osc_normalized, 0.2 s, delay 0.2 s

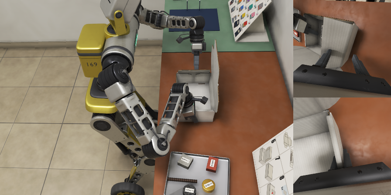R 364 -114 19, 34 0 -94, 1 -100 0, 9. L 370 139 123, 1 -45 -89, -1 89 -45, 66. Base. Camera 298 -1066 1221, -11 67 -74, 99 8 -7

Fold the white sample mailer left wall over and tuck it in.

[0.000, 0.000, 0.000, 0.000, 0.000, 0.000, 0.88, 0.000, -0.044, -0.043, 0.037, 0.002, 0.001, -0.21, 0.000, 0.000, 0.000]
